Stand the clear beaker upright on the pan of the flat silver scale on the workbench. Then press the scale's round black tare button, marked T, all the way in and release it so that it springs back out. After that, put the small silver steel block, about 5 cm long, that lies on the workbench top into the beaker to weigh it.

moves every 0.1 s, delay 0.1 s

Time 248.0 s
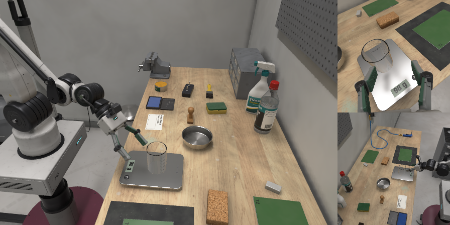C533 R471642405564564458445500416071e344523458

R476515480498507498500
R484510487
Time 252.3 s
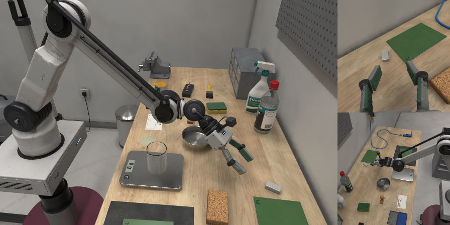C533 R571648395569555453444499417058e426546442

R534509500500500499500
R519505500
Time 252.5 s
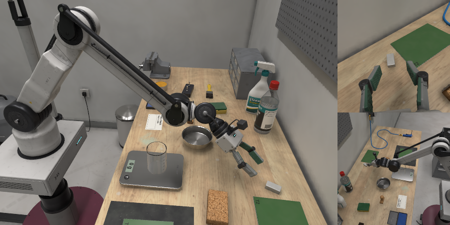C533 R578650395569555453443500417058e431550441

hold
hold
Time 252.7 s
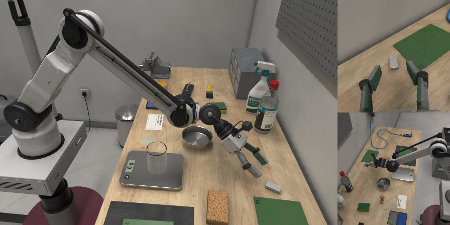C533 R580650395569555453443500418058e433551441

hold
R504509498500499499494
R509518495500499500486
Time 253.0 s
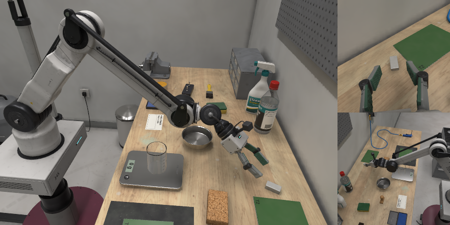C533 R580650395569555453444500417058e433551441

R514528491500499500500
R516532489500499500497
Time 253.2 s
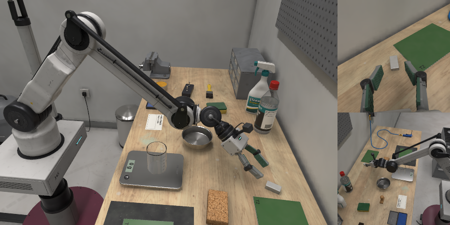C533 R581654394569555453444500417044e436554440

R515529490
R512523492
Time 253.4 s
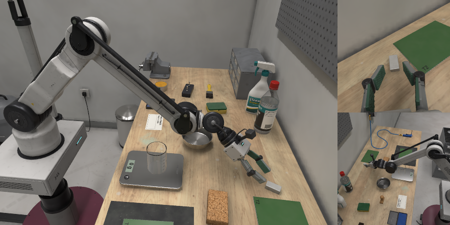C533 R584659392570555454445500417042e440558439

R507514495
hold
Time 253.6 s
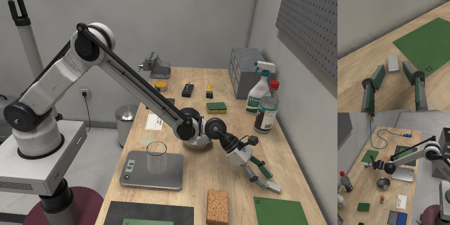C533 R586662391570554454445500417042e441560438

hold
R500501500500500500472
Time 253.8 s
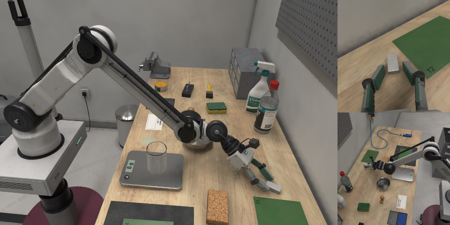C533 R587664390570555454445500417042e442561438

hold
hold
